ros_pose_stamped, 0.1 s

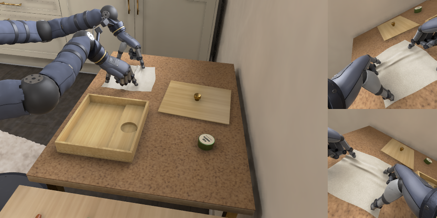R 608 187 18, 6 26 -96, 97 -25 0, 70, tips 15 -12 123, 15 101 125, 6 44 74, -10 40 66, -21 39 59. L 645 328 19, -9 -26 -96, -95 31 1, 72, tips 15 12 123, 15 -105 124, 7 -44 74, -10 -40 66, -21 -39 60. Base. Camera 619 -695 557, 14 78 -61, 99 -14 5
right_pose: {position: {x: 0.6079, y: 0.1868, z: 0.0178}, orientation: {x: -0.783, y: -0.607, z: -0.107, w: 0.085}}
right_gripper: {position: 0.0699}
right_thumb: {thumb_x: 0.0152, thumb_y: -0.0124, thumb_z: 0.1228}
right_index: {index_x: 0.0152, index_y: 0.1014, index_z: 0.1251}
right_middle: {middle_x: 0.0063, middle_y: 0.0436, middle_z: 0.0742}
right_ring: {ring_x: -0.0096, ring_y: 0.0402, ring_z: 0.0659}
right_little: {little_x: -0.0213, little_y: 0.0389, little_z: 0.0593}
left_pose: {position: {x: 0.6447, y: 0.3278, z: 0.0188}, orientation: {x: 0.582, y: -0.802, z: 0.079, w: 0.113}}
left_gripper: {position: 0.0717}
left_thumb: {thumb_x: 0.0151, thumb_y: 0.0122, thumb_z: 0.1229}
left_index: {index_x: 0.0150, index_y: -0.1054, index_z: 0.1237}
left_middle: {middle_x: 0.0066, middle_y: -0.0437, middle_z: 0.0742}
left_ring: {ring_x: -0.0103, ring_y: -0.0398, ring_z: 0.0657}
left_little: {little_x: -0.0214, little_y: -0.0392, little_z: 0.0598}
base: {forward: 0.0000, left: 0.0000, turn_left: 0.000}

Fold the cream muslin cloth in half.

right_pose: {position: {x: 0.6080, y: 0.1869, z: 0.0121}, orientation: {x: -0.783, y: -0.607, z: -0.107, w: 0.085}}
right_gripper: {position: 0.0695}
right_thumb: {thumb_x: 0.0152, thumb_y: -0.0125, thumb_z: 0.1228}
right_index: {index_x: 0.0152, index_y: 0.1057, index_z: 0.1234}
right_middle: {middle_x: 0.0063, middle_y: 0.0436, middle_z: 0.0747}
right_ring: {ring_x: -0.0097, ring_y: 0.0402, ring_z: 0.0666}
right_little: {little_x: -0.0209, little_y: 0.0390, little_z: 0.0593}
left_pose: {position: {x: 0.6457, y: 0.3279, z: 0.0131}, orientation: {x: 0.582, y: -0.801, z: 0.079, w: 0.113}}
left_gripper: {position: 0.0714}
left_thumb: {thumb_x: 0.0149, thumb_y: 0.0118, thumb_z: 0.1225}
left_index: {index_x: 0.0149, index_y: -0.1056, index_z: 0.1236}
left_middle: {middle_x: 0.0066, middle_y: -0.0437, middle_z: 0.0743}
left_ring: {ring_x: -0.0104, ring_y: -0.0398, ring_z: 0.0658}
left_little: {little_x: -0.0211, little_y: -0.0392, little_z: 0.0599}
